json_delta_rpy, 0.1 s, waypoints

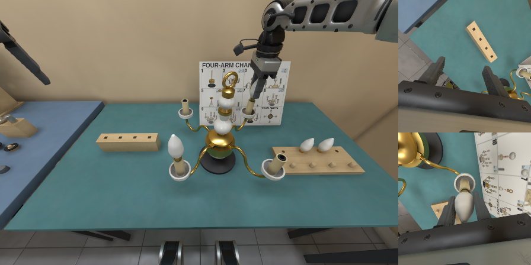R 565 -203 231, 0 -1 -100, 100 0 0, 33. L 365 353 357, 20 8 -98, 64 -77 7, 76. Base. Head 0 46. Camera 121 0 477, 70 0 -72, 0 -100 0

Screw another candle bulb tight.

{"right": {"position": {"x": 0.3, "y": 0.6, "z": -1.1}, "rotation": {"roll": 0.3, "pitch": -0.4, "yaw": -46.5}, "grip": 0.00}, "left": {"position": {"x": 1.0, "y": -0.7, "z": 0.3}, "rotation": {"roll": -0.2, "pitch": 0.0, "yaw": -0.3}}, "base": {"forward": -0.5, "left": -0.1, "turn_left": 0.0}, "head": {"pan": 0.1, "tilt": -0.2}}
